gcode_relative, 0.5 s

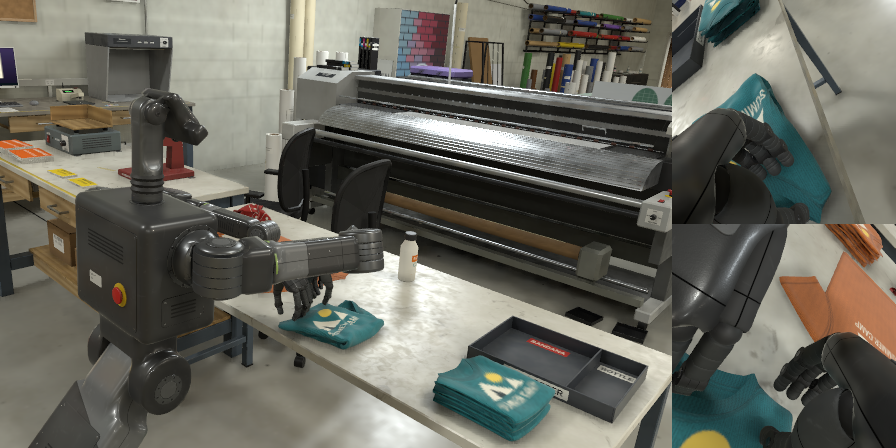R 538 4 45, 0 0 -100, -6 100 0, 34, tips 15 23 124, 21 71 125, 4 71 125, -13 71 121, -28 74 109. L 408 -11 45, 0 0 -100, -16 99 0, 35, tips 15 -22 125, 21 -72 125, 4 -72 125, -12 -73 121, -27 -75 109. Base. Camera -596 -1060 778, 71 63 -31, 68 -73 6

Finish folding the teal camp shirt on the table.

T1 G91 G1 X-0.1 Y-3.3 Z-6.7 A0.0 B0.0 C0.0 S34.0
T2 G91 G1 X0.0 Y-1.5 Z-5.3 A0.0 B0.0 C0.0 S34.8
